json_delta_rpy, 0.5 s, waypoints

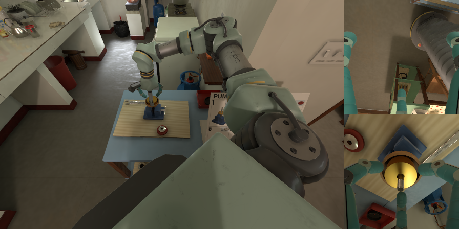R 530 -299 145, 0 0 -100, 84 -54 0, 60, tips 0 -40 143, 32 18 137, -32 18 138. L 420 231 428, 0 0 -100, 0 -100 0, 142, tips 0 82 147, 71 -41 147, -71 -41 147. Base. Head -41 53. Camera 83 -49 665, 45 -40 -80, -66 -75 0

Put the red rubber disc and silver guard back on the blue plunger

{"right": {"position": {"x": -54.0, "y": 15.8, "z": 50.9}, "grip": 0.48, "thumb": {"thumb_x": 0.0, "thumb_y": -2.1, "thumb_z": 1.3}, "index": {"index_x": 4.5, "index_y": 3.0, "index_z": 6.3}, "middle": {"middle_x": -4.7, "middle_y": 3.0, "middle_z": 6.2}}, "left": {"position": {"x": 0.3, "y": -0.2, "z": -0.1}, "rotation": {"roll": 0.0, "pitch": 0.1, "yaw": 0.0}}, "base": {"forward": 0.0, "left": -0.3, "turn_left": 0.0}}
